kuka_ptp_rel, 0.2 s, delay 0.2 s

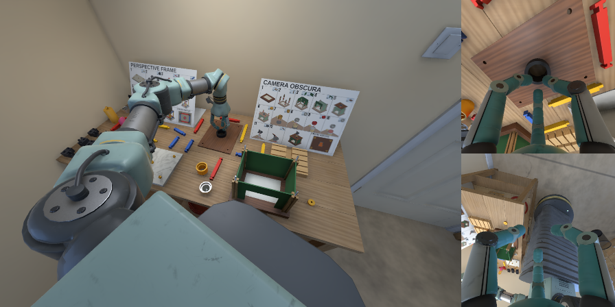R joints 4 124 -8 108 -68 89 -19, 336 -427 322, 0 29 -96, -100 0 0, 49, tips 0 -33 147, 28 16 147, -28 16 146. L joints 80 50 -89 62 -123 98 2, 573 444 68, 0 0 -100, 95 32 0, 20, tips 0 17 147, 17 -10 147, -16 -9 147. Torso joints 329. Base. Head 35 50. Camera 88 44 599, 52 37 -77, 57 -82 0

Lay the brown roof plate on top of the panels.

R: GRIP(49.4)
L: PTP_REL {A1 -0.10, A2 -0.10, A3 0.02, A4 -0.15, A5 0.02, A6 -0.11, A7 0.00}
L: GRIP(66.0)
